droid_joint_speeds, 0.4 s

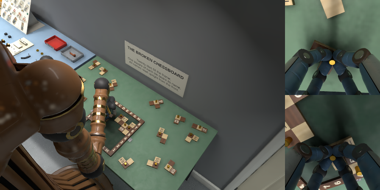R joints 2 2 -41 103 2 -105 -70, 449 43 37, 0 0 -100, -32 95 0, 7, tips 0 -13 178, 13 0 178, 0 14 178, -13 0 178. L joints 22 -15 7 119 2 -104 20, 370 413 29, 0 0 -100, -67 -75 0, 11, tips 0 14 180, 15 0 180, 0 -16 180, -15 0 180. Torso joints 521. Base. Camera -51 -607 1202, 51 39 -77, 63 -77 3

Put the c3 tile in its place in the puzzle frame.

[0.00, 0.00, 0.00, -0.02, 0.00, 0.02, 0.00, 1.00, 0.000, 0.000, 0.000, 0.000, 0.000, 0.000, 0.000, 0.000, 0.000, 0.000, 0.000, 0.000, 0.00, 0.00, 0.00, 0.00, 0.00, 0.00, 0.00, 1.00, 0.000, -0.026, -0.019, -0.036, 0.000, -0.030, 0.000, 0.039, -0.028, 0.035, 0.000, -0.029, 0.000, 0.000, 0.000, 0.000]
